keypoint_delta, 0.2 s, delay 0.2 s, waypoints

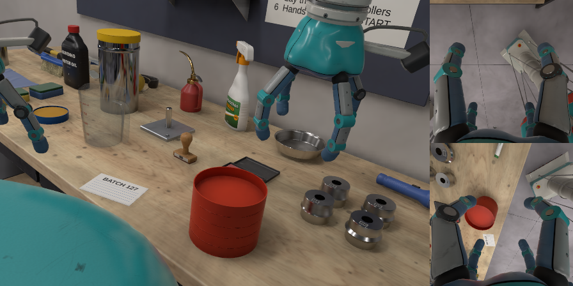R 123 152 395, 0 99 11, -94 4 -33, 94, tips 0 -55 123, 52 0 123, 0 52 123, -52 0 123. L -254 198 368, 0 100 0, 100 0 9, 126, tips 0 73 123, 73 0 123, 0 -73 123, -73 0 123. Camera 1348, 5 42 90, 99 -11 0

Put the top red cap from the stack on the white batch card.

R466531528451490539526498517t500512500i481500500m500481500r519500500 L479500490
